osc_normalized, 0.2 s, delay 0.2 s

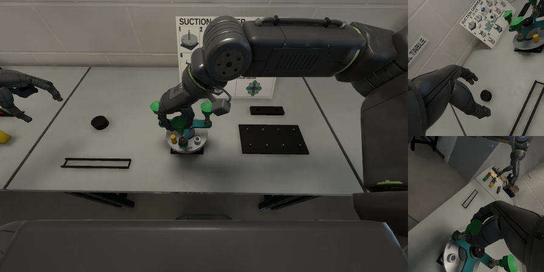R 346 64 194, 0 -1 -100, 0 100 -1, 26, tips 13 19 105, 20 56 105, 5 58 106, -8 36 47, -18 35 43. L 380 400 222, 0 0 -100, -91 42 0, 64, tips 12 -1 105, 20 -78 105, 5 -78 105, -9 -34 56, -18 -33 50. Base. Head 0 57. Camera 122 2 493, 54 0 -84, 0 -100 0

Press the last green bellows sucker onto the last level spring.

[-0.001, 0.000, -0.026, 0.000, 0.000, 0.000, 0.74, 0.000, 0.000, 0.000, 0.000, 0.000, 0.000, 0.000, 0.000, 0.000, 0.000, 0.000, 0.000, 0.000, 0.000, 0.000, 0.000, 0.000, 0.000, 0.000, 0.000, 0.000, -0.60, 0.000, 0.000, 0.000, 0.000, 0.000, 0.000, 0.000, 0.000, 0.000, 0.000, 0.000, 0.000, 0.000, 0.000, 0.000, 0.000, 0.000, 0.000, 0.000, 0.000]
